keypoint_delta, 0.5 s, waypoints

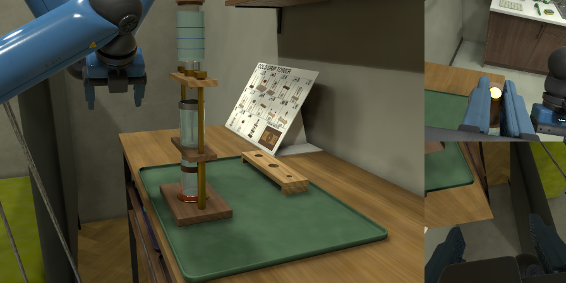R -194 124 708, -24 72 65, -94 0 -35, 80. L -44 -89 747, 31 42 -85, -94 0 -34, 16. Base. Camera 378, 0 29 96, 100 0 0

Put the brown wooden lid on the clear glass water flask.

R500500500 L501501501514501506483500494 B500500500
